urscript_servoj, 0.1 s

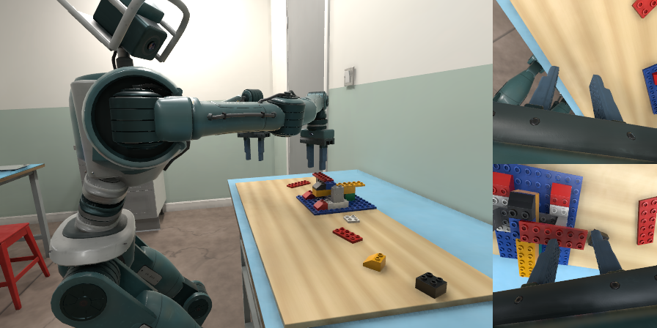R joints 87 -4 -78 43 -101 96 35, 580 10 121, 0 0 -100, -19 98 0, 43. L joints 85 43 -76 111 -90 101 106, 418 159 143, 0 0 -100, 61 -79 0, 42. Torso joints 336. Base. Camera 56 -759 325, 33 92 -21, 94 -35 -5
servoj([1.5232, -0.0638, -1.3621, 0.7498, -1.7603, 1.6818, 0.6075]) # right
rq_move(156) # right
servoj([1.4784, 0.7450, -1.3279, 1.9433, -1.5683, 1.7655, 1.8510]) # left
rq_move(158) # left
set_torso([0.336])
set_base([0.000, 0.000, 0.0000])

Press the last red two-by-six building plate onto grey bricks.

servoj([1.5222, -0.0615, -1.3621, 0.7543, -1.7610, 1.6798, 0.6104]) # right
rq_move(157) # left
set_base([0.000, 0.000, 0.0001])
